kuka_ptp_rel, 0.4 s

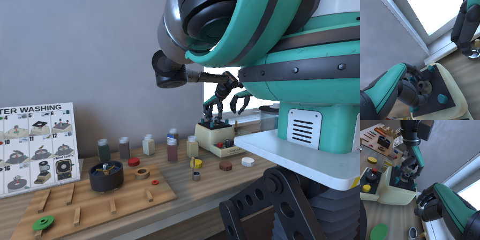R joints -61 139 14 77 -148 -45 -119, 539 -271 150, 12 24 -96, 42 87 26, 10, tips 15 35 124, 21 59 125, 4 60 125, -12 60 122, -27 62 109. L joints 75 0 -90 73 36 -82 88, 523 -113 128, 0 0 -100, -99 -16 0, 44, tips 15 -17 124, 24 -76 125, 7 -76 125, -10 -40 66, -21 -39 59. Torso joints 337. Base. Camera -214 372 343, 90 -36 -24, -38 -92 -3

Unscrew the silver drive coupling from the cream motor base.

R: GRIP(9.8)
L: PTP_REL {A1 1.11, A2 2.42, A3 -1.47, A4 2.51, A5 1.56, A6 4.69, A7 -5.21}
L: GRIP(44.6)
